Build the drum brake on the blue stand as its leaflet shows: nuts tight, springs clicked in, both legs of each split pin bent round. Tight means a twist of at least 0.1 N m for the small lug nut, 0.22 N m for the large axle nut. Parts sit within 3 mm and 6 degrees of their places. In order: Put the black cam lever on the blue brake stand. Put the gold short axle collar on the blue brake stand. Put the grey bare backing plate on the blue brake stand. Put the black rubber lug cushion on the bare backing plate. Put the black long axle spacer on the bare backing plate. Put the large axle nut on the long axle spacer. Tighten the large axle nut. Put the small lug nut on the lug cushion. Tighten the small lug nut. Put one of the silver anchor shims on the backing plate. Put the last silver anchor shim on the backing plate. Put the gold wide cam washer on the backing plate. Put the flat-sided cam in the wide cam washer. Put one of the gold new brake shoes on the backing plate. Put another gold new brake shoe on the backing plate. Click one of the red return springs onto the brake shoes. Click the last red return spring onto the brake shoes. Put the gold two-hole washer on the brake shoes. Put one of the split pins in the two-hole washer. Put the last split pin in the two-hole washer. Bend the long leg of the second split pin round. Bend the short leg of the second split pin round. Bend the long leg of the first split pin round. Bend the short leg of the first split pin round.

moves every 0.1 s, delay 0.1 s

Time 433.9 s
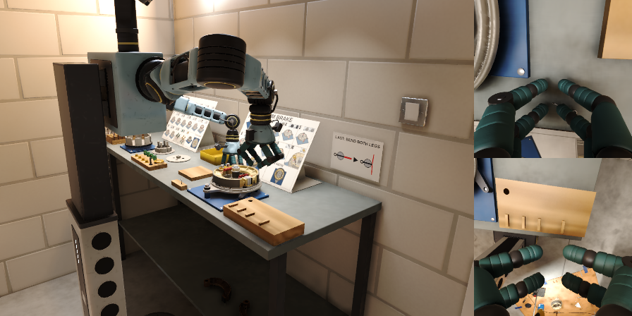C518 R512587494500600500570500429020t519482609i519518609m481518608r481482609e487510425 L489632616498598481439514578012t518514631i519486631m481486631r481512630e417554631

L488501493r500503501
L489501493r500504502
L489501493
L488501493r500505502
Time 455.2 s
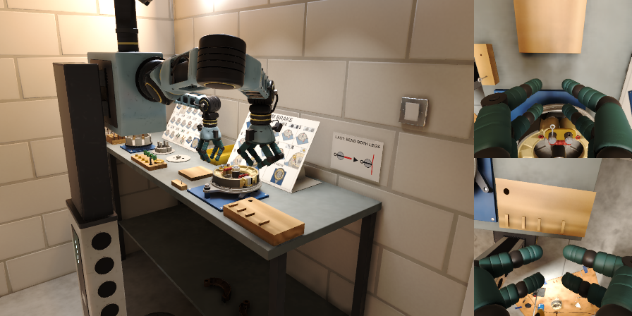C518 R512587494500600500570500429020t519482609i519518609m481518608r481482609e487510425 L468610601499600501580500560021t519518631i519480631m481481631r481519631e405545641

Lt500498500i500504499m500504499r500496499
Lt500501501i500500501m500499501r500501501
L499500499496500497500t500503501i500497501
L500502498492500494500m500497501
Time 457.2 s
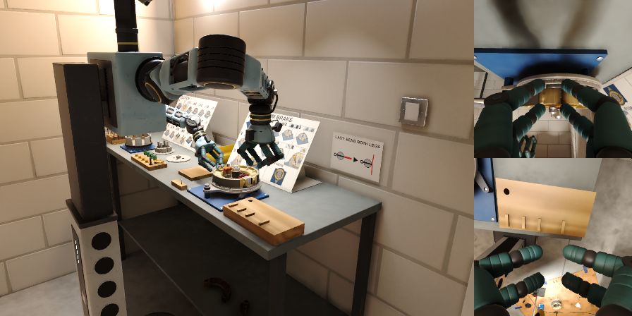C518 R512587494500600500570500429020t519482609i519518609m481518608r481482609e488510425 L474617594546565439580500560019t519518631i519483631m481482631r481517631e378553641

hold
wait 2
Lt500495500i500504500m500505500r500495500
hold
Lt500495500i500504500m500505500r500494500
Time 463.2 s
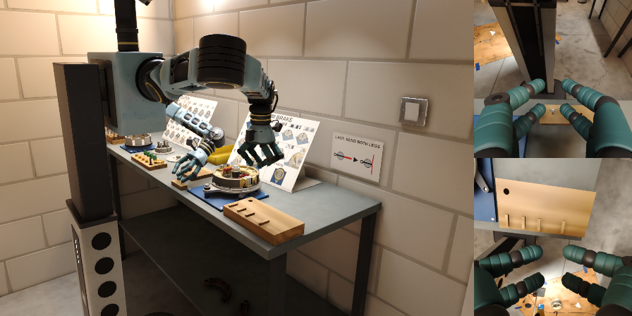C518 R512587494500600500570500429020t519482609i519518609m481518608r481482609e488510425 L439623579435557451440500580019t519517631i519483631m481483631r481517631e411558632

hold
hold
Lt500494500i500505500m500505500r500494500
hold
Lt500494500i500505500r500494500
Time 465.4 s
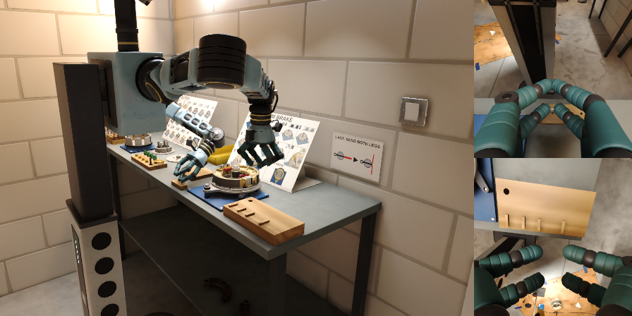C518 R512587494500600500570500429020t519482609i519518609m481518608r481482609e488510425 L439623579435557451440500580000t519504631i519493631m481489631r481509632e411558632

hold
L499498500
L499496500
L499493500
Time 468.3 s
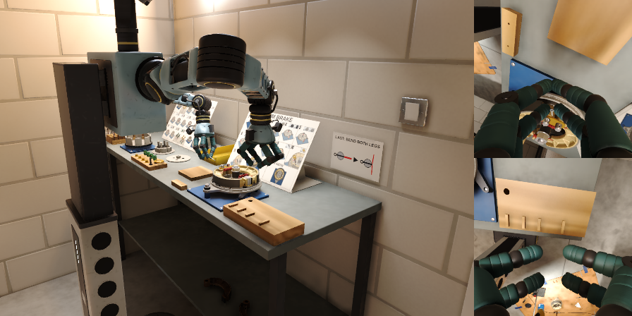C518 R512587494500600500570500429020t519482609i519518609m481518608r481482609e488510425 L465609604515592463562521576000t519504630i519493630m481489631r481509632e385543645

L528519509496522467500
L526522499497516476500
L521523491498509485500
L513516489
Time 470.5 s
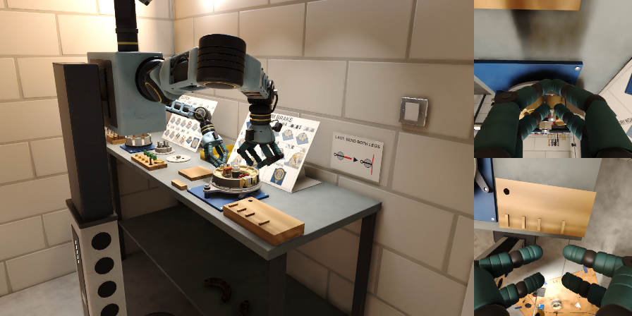C518 R512587494500600500570500429020t519482609i519518609m481518608r481482609e488510425 L478616600534582454580500560000t519504630i519493630m481489631r481509632e387550642

hold
L501500498
hold
hold
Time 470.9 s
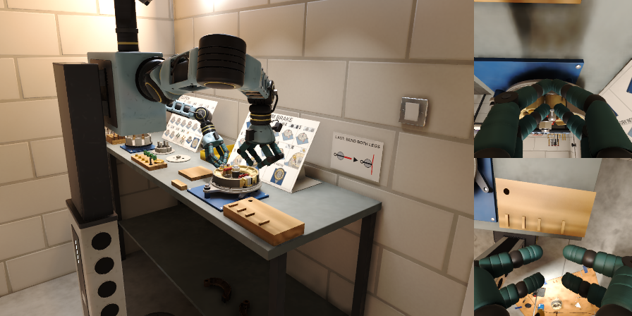C518 R512587494500600500570500429020t519482609i519518609m481518608r481482609e488510425 L479616600534582454580500560000t519504630i519493630m481489631r481509632e388550642

L499499500
hold
hold
hold
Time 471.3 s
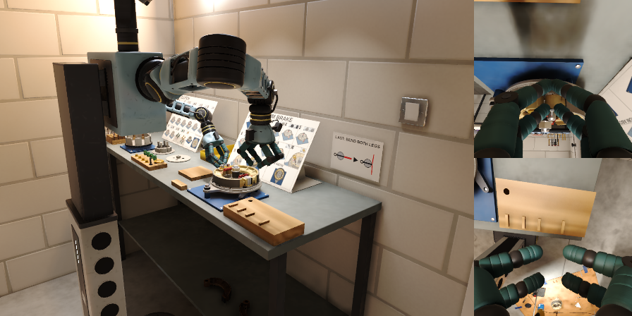C518 R512587494500600500570500429020t519482609i519518609m481518608r481482609e488510425 L479616600534582454580500560000t519504630i519493630m481489631r481509632e388550642

L500500498
L501500497
L502500495e506498501
L503499494
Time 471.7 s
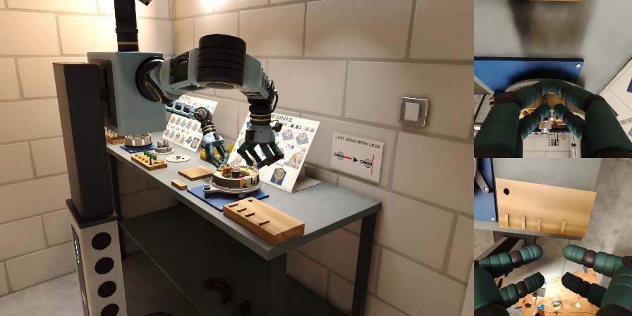C518 R512587494500600500570500429020t519482609i519518609m481518608r481482609e488510425 L479616599534582454580500560000t519504630i519493630m481489631r481509632e389550642

L503499493
L503499493
L503499495
L502499497
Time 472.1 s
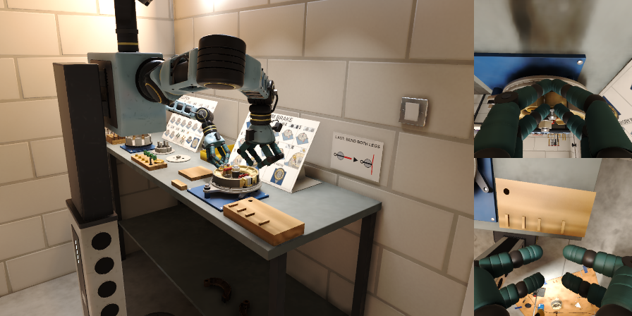C518 R512587494500600500570500429020t519482609i519518609m481518608r481482609e487511425 L481616597534582454580500560000t519504630i519493630m481489631r481509632e391550642

hold
hold
hold
Li500511495
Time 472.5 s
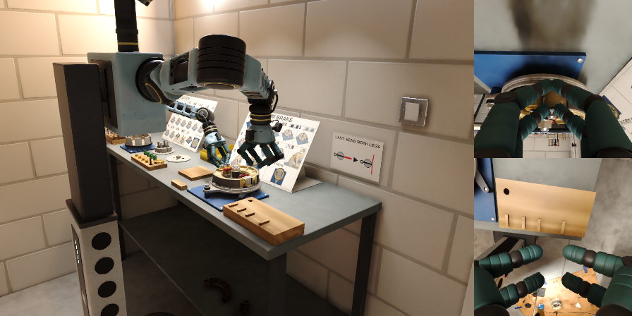C518 R512587494500600500570500429020t519482609i519518609m481518608r481482609e487511425 L481616597534582454580500560000t519504630i519493630m481489631r481509632e391550642

Lt500498498i500506497m500509496r500491495
Lt500507500i500497499m500500498r500501498
Lt500512501i500490501m500494500r500508500
Lt500511501i500490501m500494500r500509500
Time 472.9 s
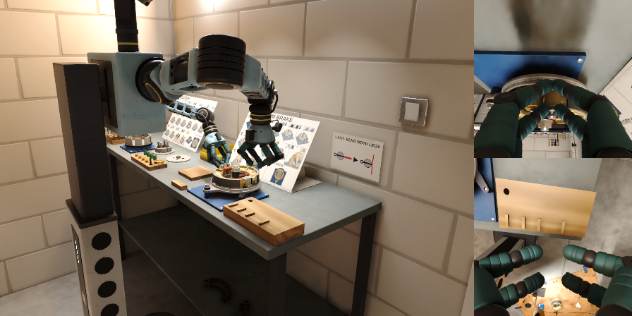C518 R512587494500600500570500429020t519482609i519518609m481518608r481482609e487511425 L481616597534582454580500560009t519513631i519488630m481486630r481513631e391550642

Lm500494501
Lm500497500
Lm500499500r500501500
L498500500500500499500
L497500501497500497500
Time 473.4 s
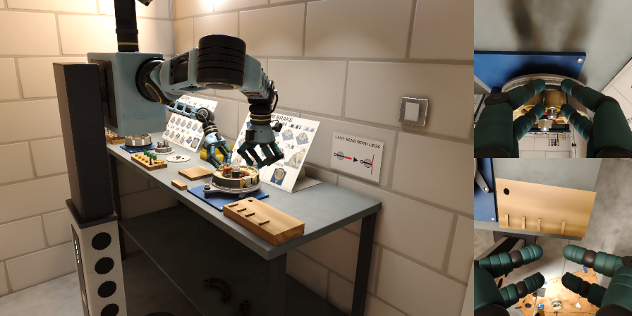C518 R512587494500600500570500429020t519482609i519518609m481518608r481482609e487511425 L481616597534582454580500560018t519517631i519483631m481482631r481518631e391550642

L496501502493500494500
L495503503488501491500
L494504505485500489500
L494504505486500489500
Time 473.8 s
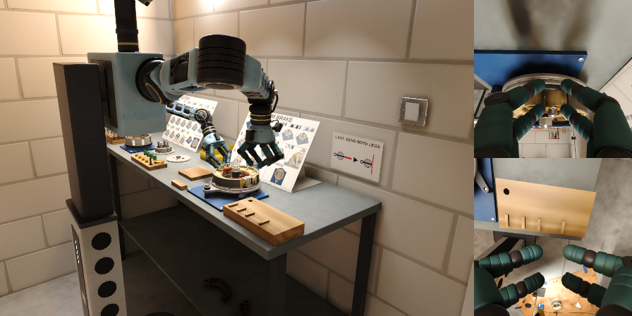C518 R512587494500600500570500429020t519482609i519518609m481518608r481482609e487511425 L480616597540574446580500560018t519517631i519483631m481482631r481518631e387552642

L495503505489499491500
L497502503493500494500
hold
L499500500
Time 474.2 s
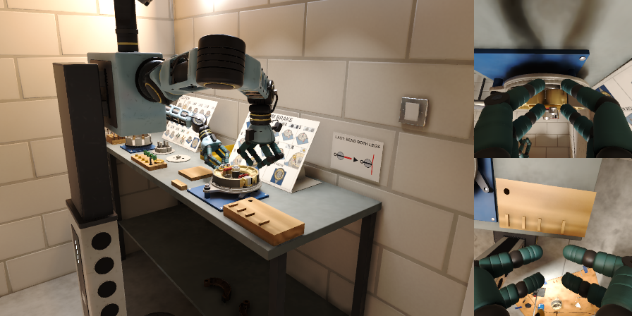C518 R512587494500600500570500429020t519482609i519518609m481518608r481482609e487511425 L479617598546565439580500560018t519517631i519483631m481482631r481518631e383554641

hold
hold
hold
Lt500495500i500505500m500505500r500495500
hold
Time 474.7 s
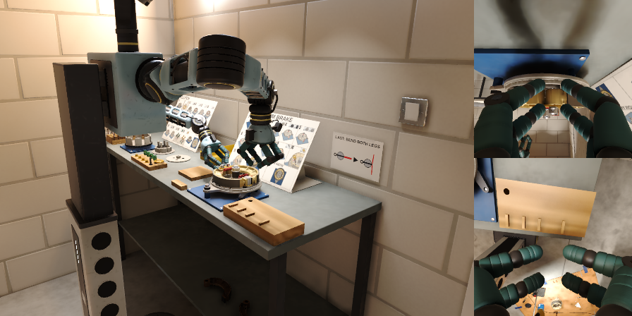C518 R512587494500600500570500429020t519482609i519518609m481518608r481482609e487511425 L479617598546564439580500560017t519516631i519483631m481483631r481517631e383555641

Lt500495500i500505500r500495500
Lt500495500i500505500m500505500r500495500
Lt500495500i500505500m500505500r500495500
Lt500495500i500505500r500495500
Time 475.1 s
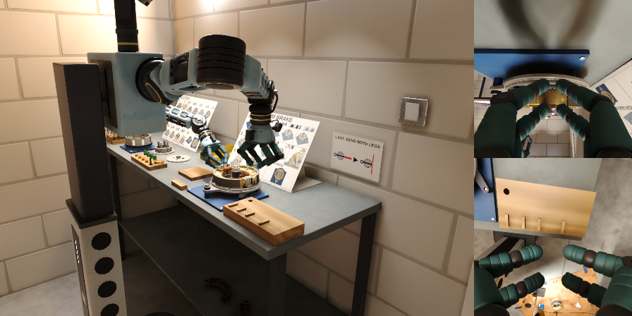C518 R512587494500600500570500429020t519482609i519518609m481518608r481482609e487511425 L479617598546564439580500560004t519509631i519490631m481489631r481511631e383555641

Lt500495500i500505500m500505500r500495500
Li500505500m500505500r500495500
Lr500496500
Lt500496498i500506497m500505498r500494498
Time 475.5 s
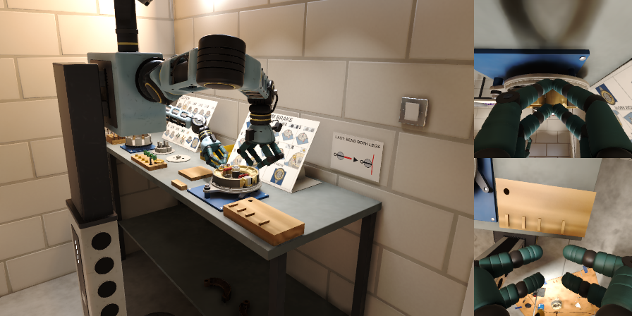C518 R512587494500600500570500429020t519482609i519518609m481518608r481482609e487511425 L479617598546564439580500560000t519506632i519493632m481493632r481507632e383555641

L500499498t500491496i500512494m500511495r500488494
L502499496t500488494i500518491m500516491r500483491
L503499494t500488494m500516491
L504499493i500517491
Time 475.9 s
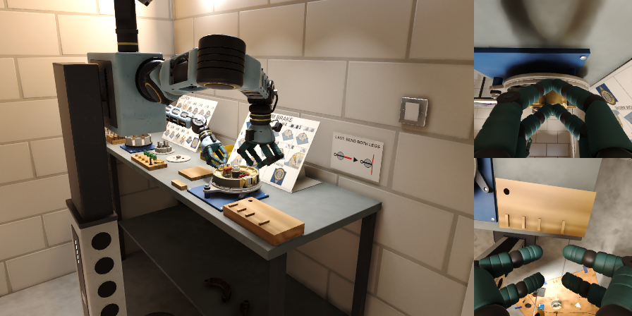C518 R512587494500600500570500429020t519482609i519518609m481518608r481482609e487511425 L480617597546564439580500560000t519505631i519494631m481494631r481505631e383555640

L504499493m500515492
L503500494
L502500496
hold
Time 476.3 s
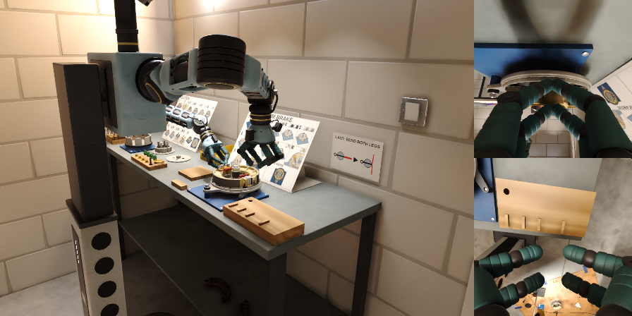C518 R512587494500600500570500429020t519482609i519518609m481518608r481482609e487511425 L481617596546564439580500560000t519505631i519494631m481494631r481505631e385555640

hold
Lt500492496i500512494m500510495r500489494
Lt500494498i500509496m500507497r500492496
hold
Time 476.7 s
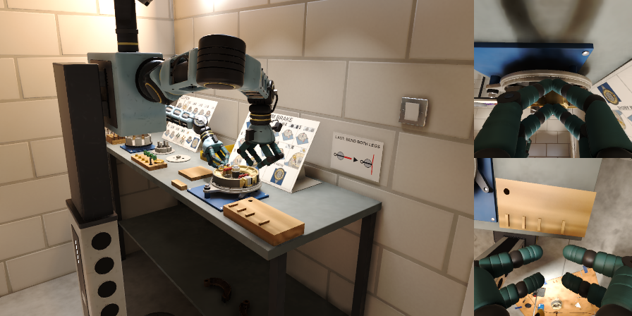C518 R512587494500600500570500429020t519482609i519518609m481518608r481482609e487511425 L481617596546564439580500560000t519505631i519494631m481495630r481504630e385555640

Li500510496m500507497
Lt500492497i500511495m500509496r500491496
Lt500492496i500513494m500510495r500489495
L499499500t500491495i500514493m500512494r500488494
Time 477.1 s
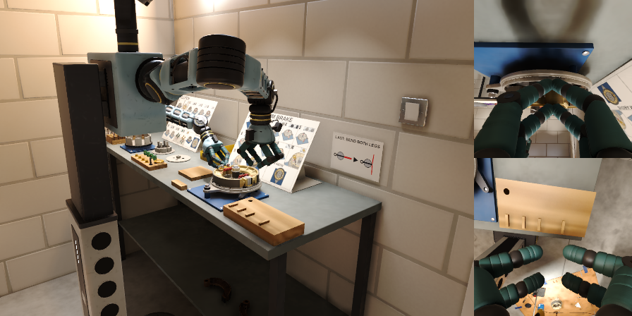C518 R512587494500600500570500429020t519482609i519518609m481518608r481482609e487511425 L481617596546564439580500560000t519504631i519493632m481494631r481505631e385555640

L499497500t500490495i500515492m500513493r500486493
L498494501t500490495i500517492m500515493r500485493
L499493500t500489495i500518491m500515492r500484492
L500493499
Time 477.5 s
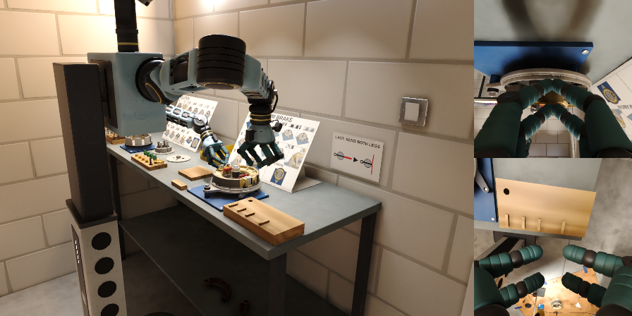C518 R512587494500600500570500429020t519482609i519518609m481518608r481482609e487511425 L481616596546564439580500560000t519504631i519494631m481494631r481505631e385555640

L501495498
L501497497
L501499497
hold
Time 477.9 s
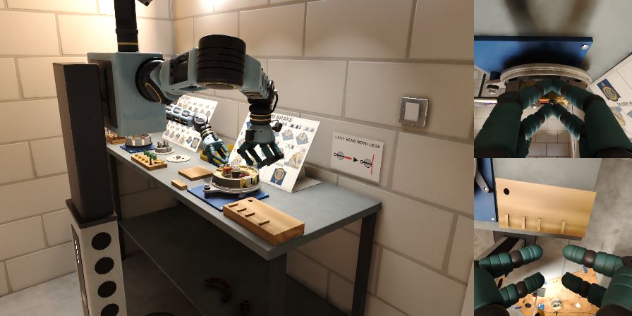C518 R512587494500600500570500429020t519482609i519518609m481518608r481482609e487511425 L482615595546564439580500560000t519504631i519494631m481494631r481505631e385555641

hold
hold
hold
hold
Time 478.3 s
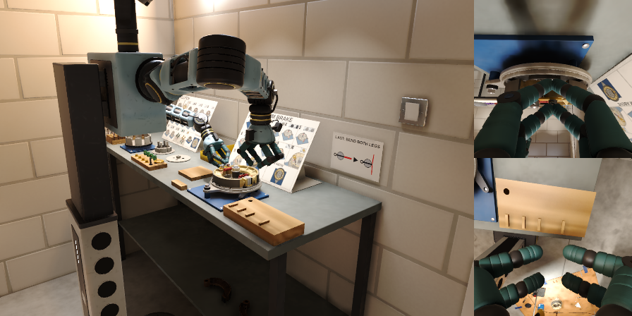C518 R512587494500600500570500429020t519482609i519518609m481518608r481482609e487511425 L482615595546564439580500560000t519504631i519494631m481494631r481505631e385555641

hold
L499501499
L499502499
L500503499
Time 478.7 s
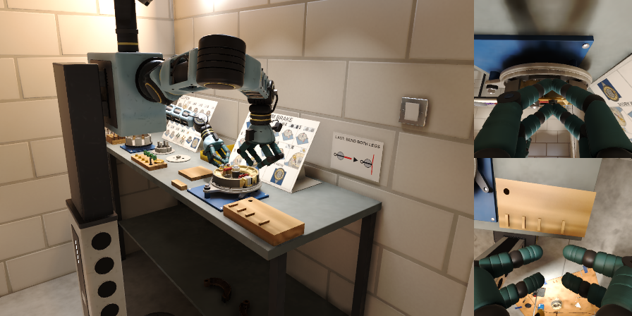C518 R512587494500600500570500429020t519482609i519518609m481518608r481482609e487511425 L482615595546564439580500560000t519504631i519494631m481494631r481505631e385555640

L500503499
hold
L499503499
hold
